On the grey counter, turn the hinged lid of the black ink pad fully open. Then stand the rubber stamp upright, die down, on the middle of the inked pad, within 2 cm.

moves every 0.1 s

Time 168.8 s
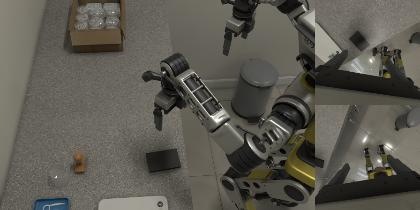C551 R571709492500600500566500575110e622687531 L512718417500600500566500575110e557690368

L500500500500500500460
L499505500498497499460
L498512499496491497460e503490506
L496520499494485495463e506483512
L495526498491481494500e503481518
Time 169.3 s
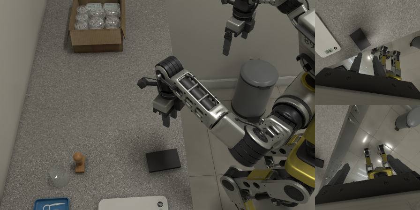C551 R571709491500600500566500575110e622687531 L511723417504600495556502583032e558686371

L494529497489479494500e496487519
L495530497489478495500e491492518
L496530497488478496500e488496518
L496529498487478497500e484501518
L496529498487479497500
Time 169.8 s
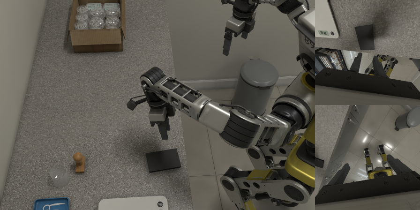C551 R571709492500600500566500575110e622687531 L508740416521595476515521597032e553683382

L497530498487480498500
L498530498486480499500
L499529498485480499500
L499528498488485500500e483511515
L499526499493492500500e486515504
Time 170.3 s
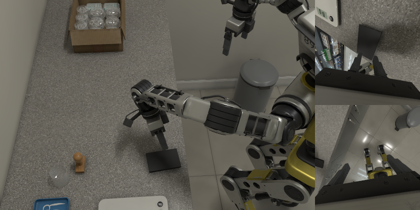C551 R571709492500600500566500575110e622687531 L507756415533586462485544588032e544685393

L500518500498497500500
L500507500
L501501500500500500500
L500500500
hold
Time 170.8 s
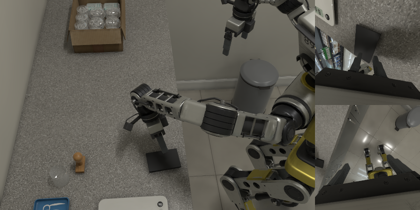C551 R571709492500600500566500575110e622687531 L507760415534586462483545587032e542688393

hold
L500503499
L500509498
L500513498
L499512499
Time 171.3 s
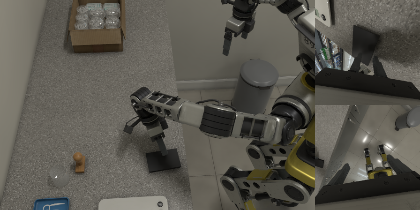C551 R571709491500600500566500575110e622687531 L507764414534586462483545588032e541689393

L500508499
L500504499
L500502498
L501502496
L501502495
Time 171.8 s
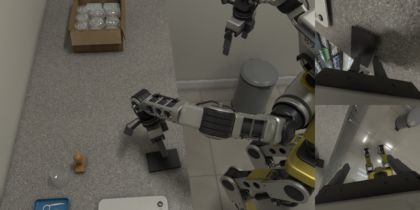C551 R571709492500600500566500575110e622687531 L507765414534586462483545588033e541690392

L501502494
L501500495
L501497496499500500500
L501492498
L500488499
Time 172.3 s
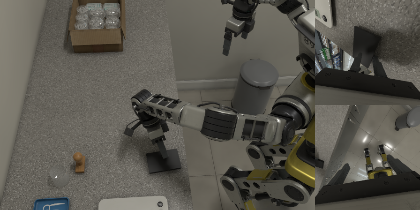C551 R571709492500600500566500575110e622687531 L508763412533586462483545588032e542689391

L500487497
L501485495
L502483492
L502482490
L502488491
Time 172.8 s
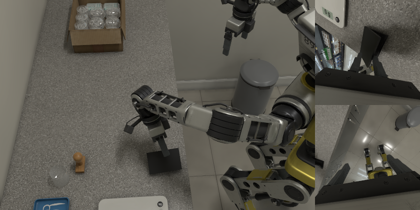C551 R571709492500600500566500575110e622687531 L508755408533586462483545588032e545687388

L501495496
hold
hold
L500499499
L501495493502501501500
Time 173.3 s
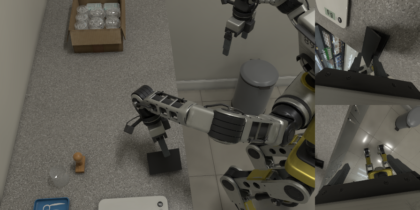C551 R571709492500600500566500575110e622687531 L509753407533586462483545588032e546687387

L502491486504501503500
L504492481508502507500e522500468
L504496479512503511500e531504458
L504500477515504515500e538506456
L504503477515504516500e543508458
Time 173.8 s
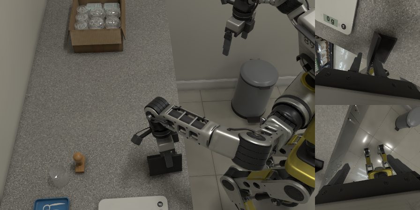C551 R571709492500600500566500575110e622687531 L511751396514597480482522596032e560688369

L504508479515502516500e544511462
L504514482515501517500
L503516484515501517500
L503514484516500516500
L503513486515499514500
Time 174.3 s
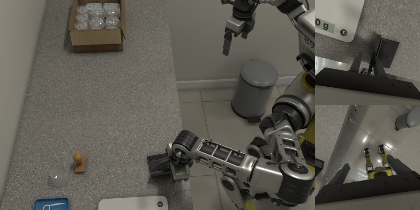C551 R571709492500600500566500575110e622687531 L512758387485599506482491598032e584696351

L503513488514498512500
L502513491512498509500
L501512494510498507500
L500510497507499505500
L501507498504500502500
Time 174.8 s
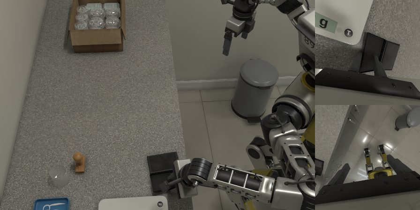C551 R571709491500600500566500575110e622687531 L513764383469591526482467593032e598705345

L501504497502500500500
L501501494
L501492494
L501484495
L501486497
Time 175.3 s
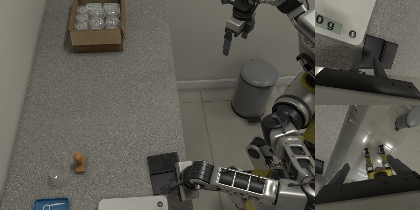C551 R571709492500600500566500575110e622687531 L514762381468591528483466592032e600706345

hold
L500499500
hold
L499499500500500500537
L497488500498499501500e498503499
L494474502495497501500e494506498
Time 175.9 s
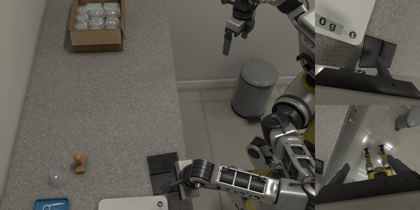C551 R571709492500600500566500575110e622687531 L514760380468591527482466592050e600706345

L484464506493495502500e481503499
L472461510492493503500e469488506
L461465515491493503500e460475514
L453472519490493504500
L449480521491493505500
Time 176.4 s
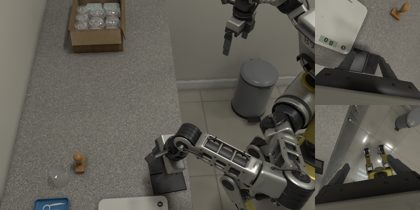C551 R571709492500600500566500575110e622687531 L497739387461592507472481594069e582699350

L448486521492493505500
L450491519492493505500
L454496518492494505500e457498527
L458499516493495505500e461502526
L458502514494495505500
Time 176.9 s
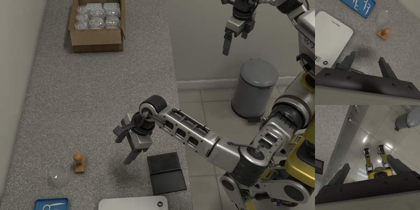C551 R571709492500600500566500575110e622687531 L473735396455589490463491592069e556696364

L456504513493495505500
L454506514493495505500
L452512515493495506500
L450519513493496506500
L459522508495498504500
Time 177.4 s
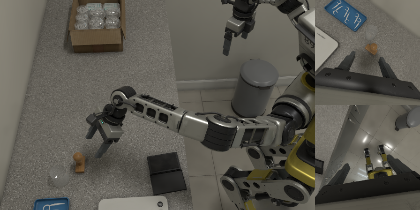C551 R571709491500600500566500575110e622687531 L449739403450583475453499588069e539694389

L473522504
L486513501
hold
hold
hold
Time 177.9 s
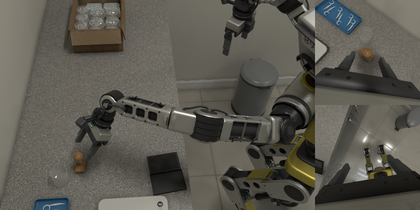C551 R571709492500600500566500575110e622687531 L439747405448581472452500588069e535698395

L494510496
L488519493501500500500
L486523492
L488520493
L491515495
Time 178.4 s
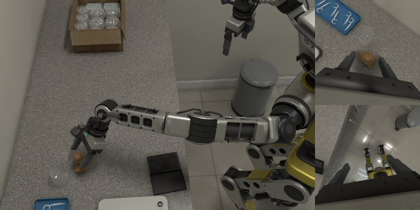C551 R571709492500600500566500575110e622687531 L434755402449581472452500588069e531704398

L494509497
L497504498
hold
hold
L500500500500500500460
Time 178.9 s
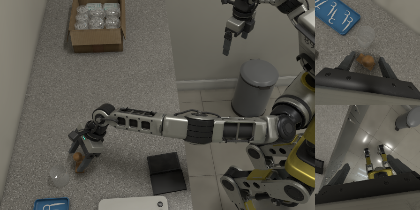C551 R571709492500600500566500575110e622687531 L432758401448581473453500588069e530706399

L500500500500500500460
L500500500500500500470
hold
hold
hold
L501498500500500500504
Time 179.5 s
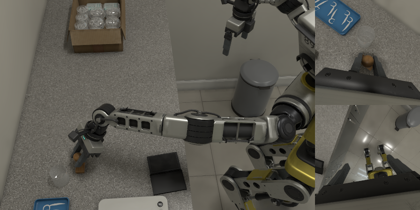C551 R571709492500600500566500575110e622687531 L432758401448581472453500588030e530706399

L504490500
L508481501499501500500
L517477502500508497500
L526478503500516494500
L532482502501520493500
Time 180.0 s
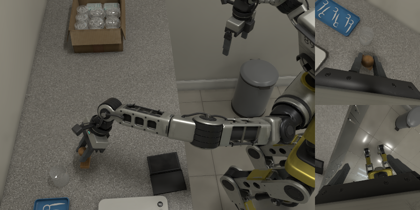C551 R571709492500600500566500575110e622687531 L437750402448582477460501592030e535700390

L533487503501521493500
L534491503501521493500e520502465
L535493503501521494500
L535494503501522496500
L534496503501522497500
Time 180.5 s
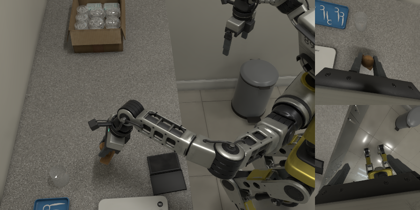C551 R571709492500600500566500575110e622687531 L458743403452588500503502600030e547704369

L529498503501518497500e510532475
L524499503501514498500
L521500503501513499500e505526487
L522499503501514500500e511511487
L524499503501515500500
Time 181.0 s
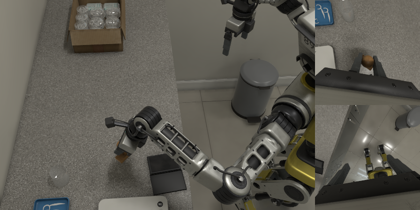C551 R571709491500600500566500575110e622687531 L471742405456589516532499595030e552718359

L526499502501516501500
L530501502502518501500
L534502502503520502500
L535503502504521503500
L535504503504521504500
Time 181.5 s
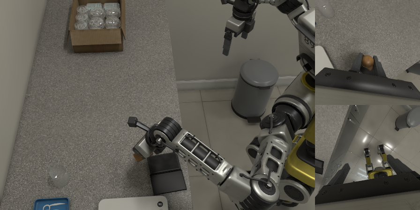C551 R571709492500600500566500575110e622687531 L488743406461586534563498578030e568712350

L535507503503521505500
L535510503503520506500
L528514502503513504500
L518518501
L509513500500501500500
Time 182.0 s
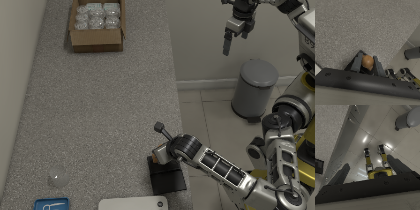C551 R571709491500600500566500575110e622687531 L504749407466581548582500558030e584715344

hold
L501500500
hold
hold
L500505500
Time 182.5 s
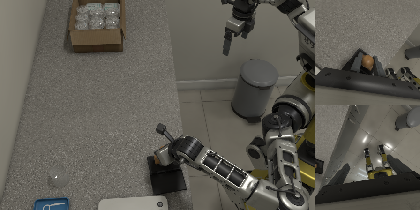C551 R571709492500600500566500575110e622687531 L505751407466581548582500558030e585715344

L500510500
L500510500
L500507500
L500504499
hold
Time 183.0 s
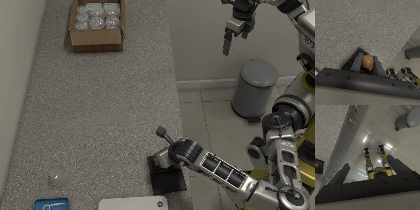C551 R571709492500600500566500575110e622687531 L505754407466581548582500558030e585715343

hold
L500502500499500500535
hold
hold
L500502500500500500500
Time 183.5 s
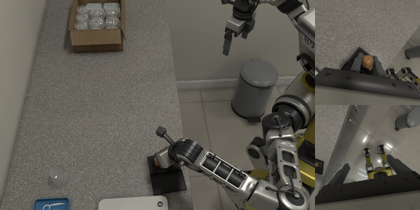C551 R571709492500600500566500575110e622687531 L505754407466581548582500558030e585715343

hold
hold
hold
hold
L500499499
L502493496
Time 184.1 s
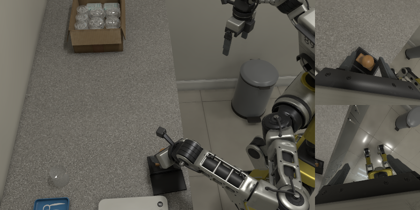C551 R571709492500600500566500575110e622687531 L505755407466581548582500558065e585715343

L506484491
L510472486
L513462482
L513457482
L512456484
